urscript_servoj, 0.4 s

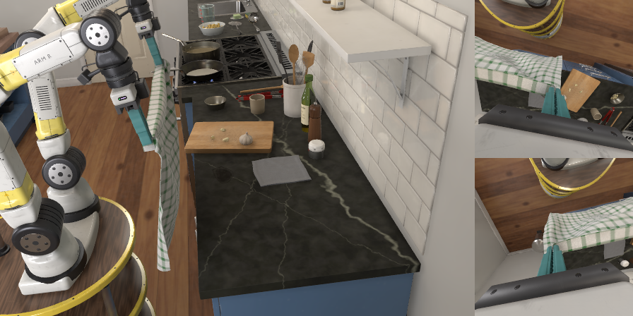R joints -3 -8 -2 80 -9 98 -2, 428 -235 450, 18 0 -98, 0 100 0, 2. L joints 2 -6 -12 75 -8 98 -16, 428 326 450, 18 0 -98, 0 100 0, 3. Camera 582 -1185 939, 5 86 -51, 99 -10 -7
servoj([-0.0550, -0.1455, -0.0296, 1.3984, -0.1657, 1.7086, -0.0306]) # right
rq_move(249) # right
servoj([0.0350, -0.1050, -0.2012, 1.3130, -0.1351, 1.7140, -0.2850]) # left
rq_move(249) # left

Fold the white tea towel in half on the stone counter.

servoj([-0.0418, -0.1674, -0.0503, 1.6562, -0.1655, 1.4279, -0.0175]) # right
rq_move(255) # right
servoj([0.0428, -0.1244, -0.2119, 1.5718, -0.1293, 1.4417, -0.2720]) # left
rq_move(253) # left
